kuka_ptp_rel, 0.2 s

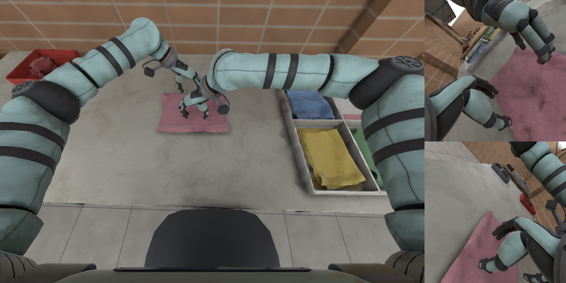R joints 96 40 -78 97 105 -55 9, 497 58 55, 0 -1 -100, 15 99 -1, 53, tips 12 7 104, 18 72 105, 3 72 106. L joints 86 41 -60 61 134 -83 -36, 624 86 49, 0 0 -100, 2 100 0, 51, tips 13 -8 105, 17 -71 105, 3 -71 105. Torso joints 159. Base. Head 0 49. Camera 193 0 450, 46 0 -89, 0 -100 0

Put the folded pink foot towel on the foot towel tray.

R: PTP_REL {A1 -1.60, A2 -2.20, A3 0.59, A4 -1.74, A5 1.63, A6 -0.28, A7 -5.50}
R: GRIP(52.5)
L: PTP_REL {A1 -0.06, A2 -2.05, A3 -0.28, A4 -1.70, A5 -1.10, A6 0.60, A7 -0.40}
L: GRIP(53.4)
L: SET_middle({middle_x 0.0, middle_y -0.7, middle_z 1.0})
